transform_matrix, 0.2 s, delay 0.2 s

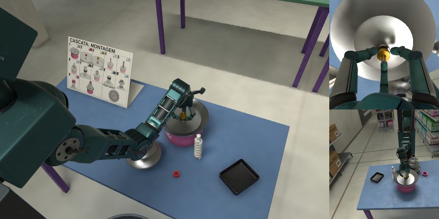R 587 -109 852, -1 0 -100, -97 -24 1, 36, tips 0 -26 152, 23 13 152, -23 13 152. Camera -120 -413 1781, 57 32 -75, 42 -91 -7
matrix: 0.238 -0.971 -0.013 0.587 -0.971 -0.238 -0.001 -0.109 -0.002 0.013 -1.000 0.852; gripper: 0.036; thumb: 0.000 -0.026 0.152; index: 0.023 0.013 0.152; middle: -0.023 0.013 0.152

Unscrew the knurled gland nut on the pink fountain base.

matrix: -0.052 -0.999 -0.010 0.588 -0.999 0.052 0.001 -0.108 -0.001 0.010 -1.000 0.852; gripper: 0.027; thumb: 0.000 -0.024 0.153; index: 0.019 0.012 0.153; middle: -0.017 0.010 0.153
